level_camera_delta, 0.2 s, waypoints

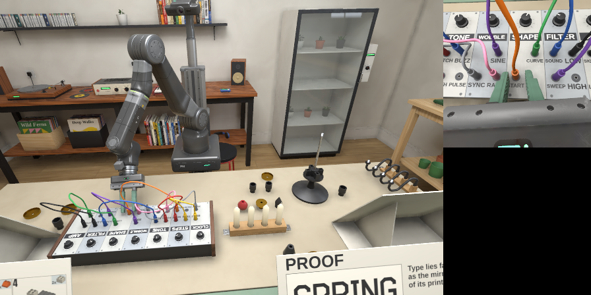R -345 591 612, 10 72 -69, -99 -2 -16, 26. Base. Camera 668, -1 49 87, 100 2 0

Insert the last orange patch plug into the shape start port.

R500479514501498498500 B500500500
